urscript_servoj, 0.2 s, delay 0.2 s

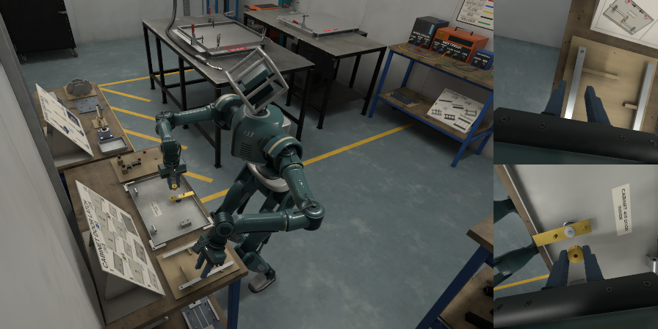R joints 84 19 -78 96 -94 101 -8, 440 -31 76, 0 0 -100, 99 -10 0, 24. L joints 84 71 -81 96 -102 70 25, 534 408 67, 41 -1 -91, -2 -100 0, 31. Torso joints 338. Base. Camera 813 1014 1055, -46 -64 -62, -83 55 5
servoj([1.4740, 0.3363, -1.3550, 1.6747, -1.6417, 1.7583, -0.1438]) # right
rq_move(200) # right
servoj([1.4613, 1.2463, -1.4218, 1.6769, -1.7716, 1.2296, 0.4324]) # left
rq_move(183) # left
set_torso([0.338])
set_base([0.000, 0.000, 0.0000])

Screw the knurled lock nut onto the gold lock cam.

servoj([1.4813, 0.2586, -1.3797, 1.6306, -1.6466, 1.7428, -0.4761]) # right
rq_move(254) # right
set_base([0.000, 0.000, 0.0001])
